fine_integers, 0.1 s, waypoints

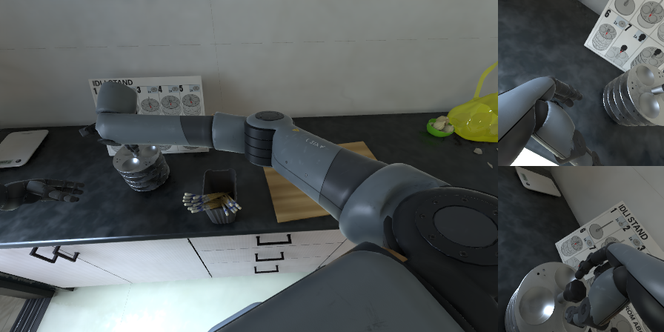R 712 90 195, 0 -1 -100, 97 26 0, 28, tips 16 16 123, 26 77 125, 6 44 75, -13 41 66. L 625 273 149, -22 -79 -57, -81 -18 56, 96, tips 17 13 122, 29 -106 123, 6 -107 125, -18 -107 121. Camera 119 -35 657, 57 -28 -77, -44 -90 0
71247,9009,19482,19097,24838,-130,2773,1639,1592,12333,2623,7654,12507,560,4376,7495,-1316,4074,6619,62477,27259,14941,18811,-11356,3070,9600,1687,1264,12196,2906,-10597,12349,560,-10689,12459,-1799,-10703,12099

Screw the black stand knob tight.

71519,9125,19605,14779,27729,-3,2878,1657,1502,12335,2683,7642,12511,560,4378,7507,-1324,4073,6630,62443,27337,14938,18810,-11350,3072,9600,1686,1263,12196,2906,-10597,12349,560,-10688,12460,-1799,-10704,12098
